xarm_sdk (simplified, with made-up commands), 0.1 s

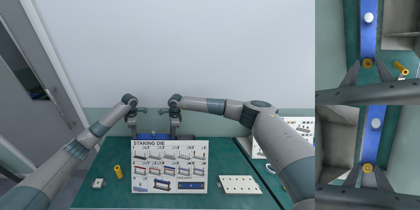R 653 -105 979, 0 0 -100, 100 0 0, 46. L 658 150 980, 0 1 -100, -99 -15 0, 52. Base. Camera 147 -1 1549, 84 -1 -55, -1 -100 0
right.set_servo_cartesian([653.1, -105.2, 979.1, 179.9, 0.2, 89.8])
right.set_gripper_position(305)
left.set_servo_cartesian([658.5, 149.6, 979.8, 179.9, 0.7, -81.2])
left.set_gripper_position(342)
base.move(0.0, 0.0, 0.0)

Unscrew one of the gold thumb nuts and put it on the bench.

right.set_servo_cartesian([653.1, -105.0, 979.1, 179.9, 0.2, 89.8])
left.set_servo_cartesian([658.2, 149.6, 979.7, 179.8, 0.7, -96.6])
base.move(-0.1, 0.0, 0.0)
